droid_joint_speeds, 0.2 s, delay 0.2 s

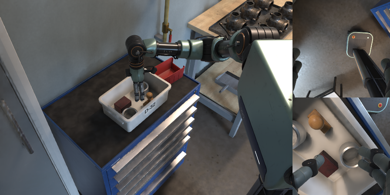R joints 3 49 103 -123 102 94, 420 -421 135, -3 11 -99, -13 98 12, 55, tips 0 -36 145, 12 35 146, -12 35 147. L joints 13 122 139 -59 76 -49, 314 326 409, 0 0 -100, 0 -100 0, 126, tips 0 75 145, 12 -74 147, -12 -74 147. Torso joints 944. Camera 412 385 1009, -2 -67 -75, -100 3 1

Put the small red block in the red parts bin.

[0.22, -0.10, -0.31, -0.02, 0.02, 0.49, 0.46, 0.000, -0.015, 0.000, 0.000, 0.014, 0.000, 0.000, 0.014, 0.000, 0.00, 0.00, 0.00, 0.00, 0.00, 0.00, 0.00, 0.000, 0.000, 0.000, 0.000, 0.000, 0.000, 0.000, 0.000, 0.000, 0.000]
